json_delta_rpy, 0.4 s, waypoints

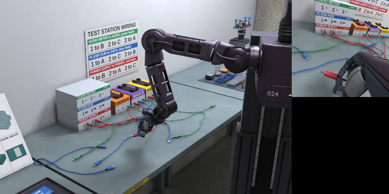R 59 -530 917, 26 -35 -90, -87 -50 -5, 0, tips 14 30 91, 16 44 92, 6 38 53, -9 36 48, -18 35 44. Base. Camera 1400 -180 1642, -90 -22 -37, -24 97 1

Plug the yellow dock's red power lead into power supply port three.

{"arm": {"position": {"x": 0.0, "y": 0.0, "z": 4.0}, "rotation": {"roll": 0.9, "pitch": -0.7, "yaw": -17.7}, "thumb": {"thumb_x": 0.9, "thumb_y": 5.1, "thumb_z": -2.6}, "index": {"index_x": 0.7, "index_y": -4.8, "index_z": -2.4}, "middle": {"middle_x": 0.0, "middle_y": -1.0, "middle_z": 0.8}, "ring": {"ring_x": -0.1, "ring_y": 0.1, "ring_z": -0.3}, "little": {"little_x": 0.4, "little_y": -0.8, "little_z": -0.1}}, "base": {"forward": -0.1, "left": 0.1, "turn_left": 0.0}}
